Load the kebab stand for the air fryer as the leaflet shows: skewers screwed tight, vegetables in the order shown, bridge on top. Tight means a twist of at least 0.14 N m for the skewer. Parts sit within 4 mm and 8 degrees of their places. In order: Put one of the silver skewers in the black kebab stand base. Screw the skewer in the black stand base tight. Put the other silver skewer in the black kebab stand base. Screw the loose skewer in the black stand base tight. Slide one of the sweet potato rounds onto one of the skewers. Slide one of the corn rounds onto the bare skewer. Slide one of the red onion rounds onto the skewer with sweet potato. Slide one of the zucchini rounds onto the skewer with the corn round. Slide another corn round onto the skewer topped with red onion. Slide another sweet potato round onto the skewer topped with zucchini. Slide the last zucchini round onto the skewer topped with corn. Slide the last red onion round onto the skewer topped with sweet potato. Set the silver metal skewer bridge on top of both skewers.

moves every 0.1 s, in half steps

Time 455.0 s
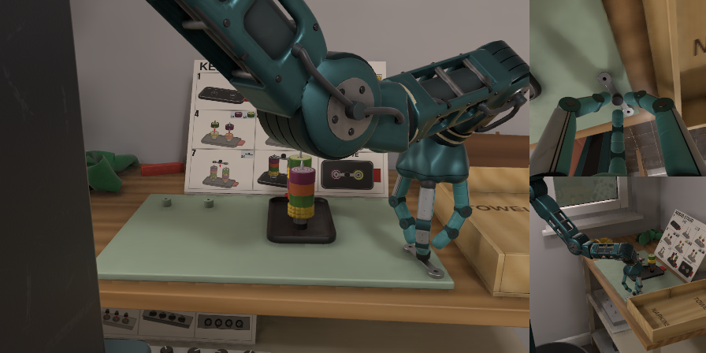C517 R557573410500600500560500420025t500479653i518510652m482510652e512518360

R500512500t500499500
R499510499
R499510499
R500508500
R500506500
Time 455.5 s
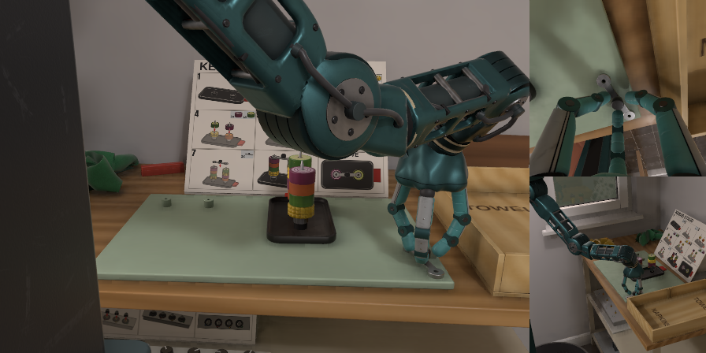C517 R557576410500600500560500420027t500478653i519511653m481511653e512518360

R499504501
R499504501
hold
hold
hold
Rt500506500i495497500m505497500
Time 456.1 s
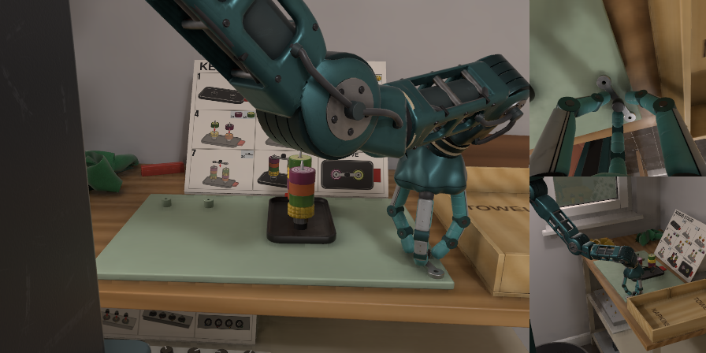C517 R557577410500600500560500420026t500478653i518511653m481511653e512518360

hold
Rt500506500i495497500m505497500
Rt500506499i499499499m501499499
Rt500506499
Rt500506499m500500499
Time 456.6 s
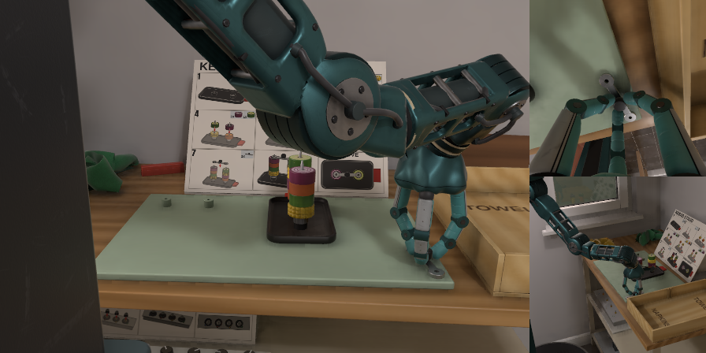C517 R557577410500600500560500420017t500486653i516509653m484509653e512518360

Rt500503498i493496497m505497498
Rt500508496i485492493m514492494
Rt500513492i478488487m521488488
Rt500515492i477487487m521488487
Rt500514492i477487486
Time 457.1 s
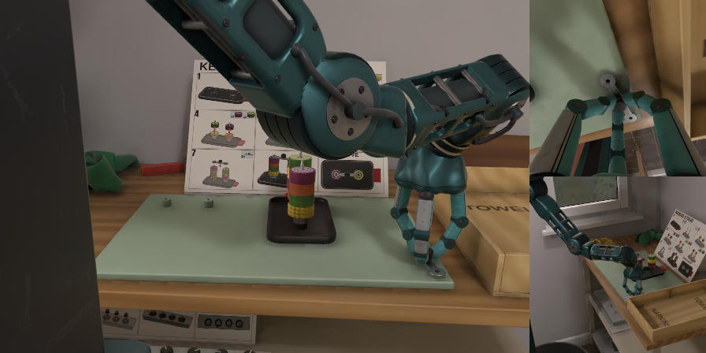C517 R557577410500600500560500420013t500489652i515509653m486508652e512518360

Ri478488487
Rt500513493i478488487m521489487
Ri478488487m521489487
hold
R500494500
R500486500i478488487m521489487
R501478499i478488487m521489487
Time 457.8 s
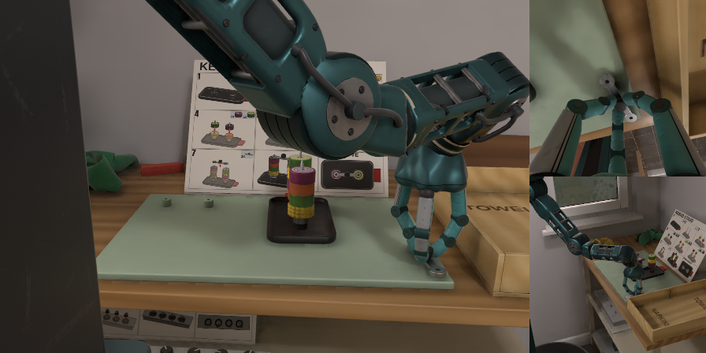C517 R557576410500600500560500420013t500489651i515509653m486508652e512518360

R501470499i478489487m521489487
R497462503500502500500i478489487m522490487
R490456510t500512493i478489487m522490487
R480456517500504500500i478489487m522490487
R473458524500504500500i477489487m522490487
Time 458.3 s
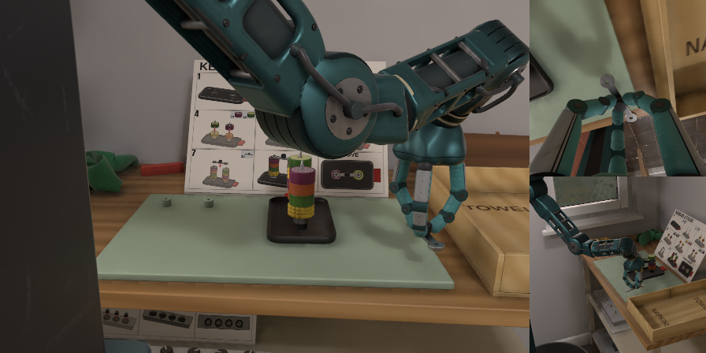C517 R556566411500600500559500419013t500489651i515509653m486508652e512518361

R466462528500506500500i477489487m522490487
R466464531500506500500i477489487m522490487
R466464531500506500500i477489487m522490487
R467464530500506500500i477489487m522490487
R467464530500506500500i477489487m522490487
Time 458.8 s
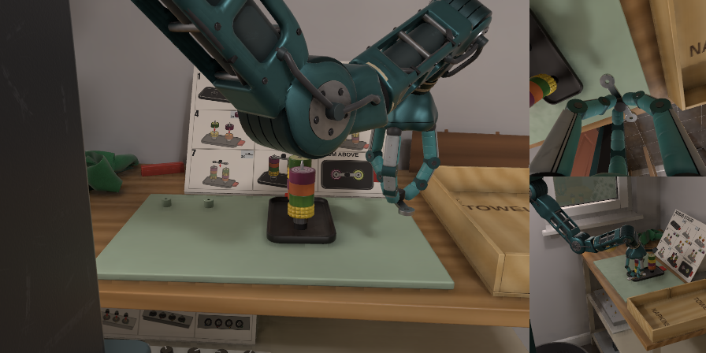C517 R547557419501600500554500416013t500489651i515509653m486508652e508519365

R467466527499506501500i477489487m522491487
R467464527501506501500i477490487m522491487
R469464528501506501500i477490487m523491487
R467464530500506500500i477490487m523491487
R466466534i477490487m523491487
